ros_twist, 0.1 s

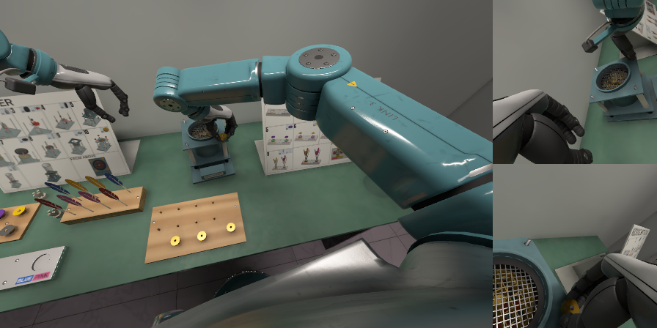R 568 -81 153, 0 0 -100, 29 -96 0, 16, tips 12 31 124, 19 63 125, 4 62 125. L 634 189 253, 0 0 -100, -59 80 0, 19, tips 15 -30 125, 21 -64 126, 4 -64 125. Base. Head -19 53. Camera 156 -24 531, 57 -20 -80, -33 -95 0

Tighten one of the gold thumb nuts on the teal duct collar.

right_twist: {linear: {x: 0.000, y: 0.000, z: 0.000}, angular: {x: 0.00, y: 0.00, z: 0.00}}
right_gripper: {position: 0.001}
right_thumb: {thumb_x: -0.035, thumb_y: -0.170, thumb_z: 0.099}
right_index: {index_x: 0.003, index_y: 0.102, index_z: 0.051}
right_middle: {middle_x: -0.005, middle_y: 0.066, middle_z: 0.034}
left_twist: {linear: {x: 0.000, y: 0.000, z: 0.000}, angular: {x: 0.00, y: 0.00, z: 0.00}}
left_gripper: {position: 0.019}
left_thumb: {thumb_x: 0.000, thumb_y: 0.000, thumb_z: 0.000}
left_index: {index_x: 0.000, index_y: 0.000, index_z: 0.000}
left_middle: {middle_x: 0.000, middle_y: 0.000, middle_z: 0.000}
cmd_vel: {linear: {x: 0.000, y: 0.000}, angular: {z: 0.00}}
head: {pan: 0.00, tilt: 0.00}
